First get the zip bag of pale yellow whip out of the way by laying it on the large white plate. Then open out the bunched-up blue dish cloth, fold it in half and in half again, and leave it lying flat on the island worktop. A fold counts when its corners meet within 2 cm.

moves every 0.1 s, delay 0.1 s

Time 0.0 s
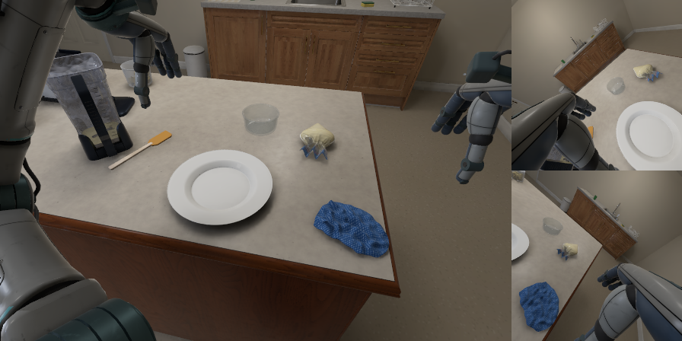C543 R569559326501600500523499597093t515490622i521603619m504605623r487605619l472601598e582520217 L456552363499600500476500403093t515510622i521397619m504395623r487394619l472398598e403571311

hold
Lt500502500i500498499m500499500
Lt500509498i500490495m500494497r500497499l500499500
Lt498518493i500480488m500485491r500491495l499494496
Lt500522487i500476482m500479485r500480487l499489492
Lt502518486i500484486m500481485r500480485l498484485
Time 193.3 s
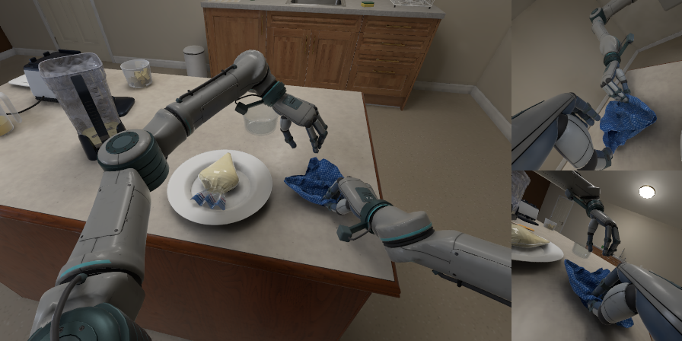C543 R542621353475587542498456590000t517545622i521558622m504550624r487548619l472550606e597556243 L530602383529596497421526556050t515485622i521421623m504420623r488420620l472418606e446574335

Rt498477500i500515501m500520499r499525500l499523501
Rt498476501i500515501m500519500r500518499
Rm500511498r502509499
Rt500494500m500507499r501505499l502506499
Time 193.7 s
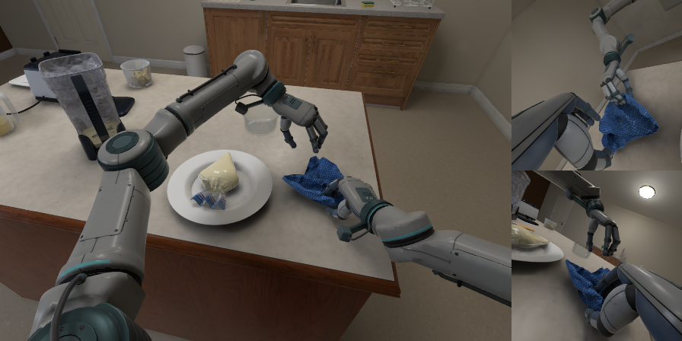C543 R542621353475587542498456590033t515523622i521573623m504570624r486571620l471572608e597556243 L530602383529596497421526555050t515485622i521421623m504420623r488420620l472418606e446574335

hold
Rm500502500
Rt500498500
Rr500501500
hold
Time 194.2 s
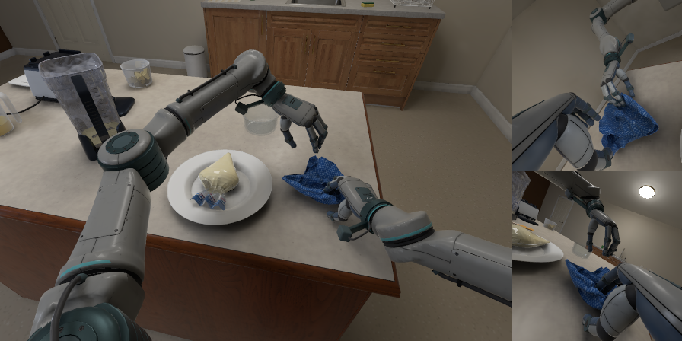C543 R542621353475587542498456590040t515521622i521575623m504575623r487575619l473577607e597556243 L530602383529596497421526555050t515485622i521421623m504420623r488420620l472418606e446574335

R500498499
R501488496
R502477492500498500500e503486488
R505476490499493498500e502481485
R510480489498488495500t500501500e495472486
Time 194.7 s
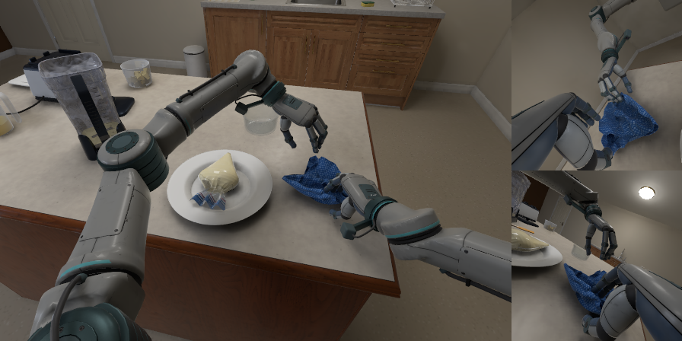C543 R543614350474587541495456590041t515519622i521575623m504575623r487576619l473577607e597551238 L530602383529596497421526555050t515485622i521421623m504420623r488420620l472418606e446574335

R511486491498486494500 L500500500
R511490493499485495500
R511491494498485494500
R511492493498485494500e475471501
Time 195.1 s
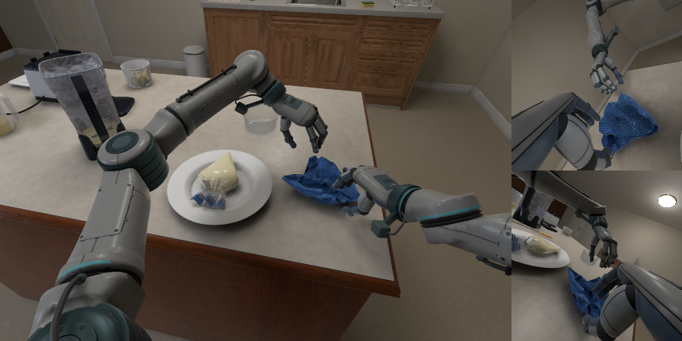C543 R547609346474590534473460587040t515520622i521575623m504575623r487576619l473577607e591537236 L530602383529596497421526555050t515485622i521421623m504420623r488420620l472418606e446574335

R511491492498486494500e476476502
R511492493498487494500e479482503
R507495496499491497500e487490503
R502499499499497499500e494497502
